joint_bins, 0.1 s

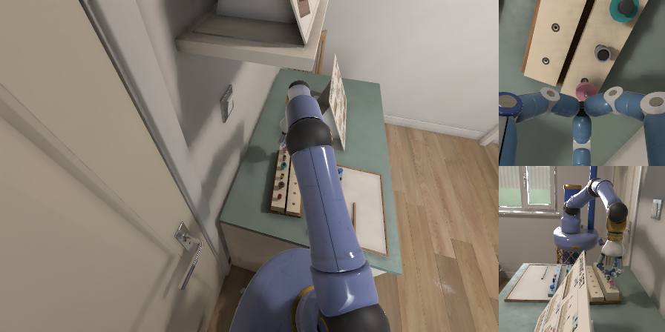R joints -29 61 -26 55 24 68 -81, 648 188 117, 0 0 -100, 4 100 0, 7, tips 0 -11 132, 10 5 132, -11 6 132. Torso joints 586. Base. Camera 11 172 782, 57 17 -80, 28 -96 0

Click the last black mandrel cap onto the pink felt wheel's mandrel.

128 129 129 128 128 126 127 0 128 128 128 128 128 128 128 128 128 128 128 128 128
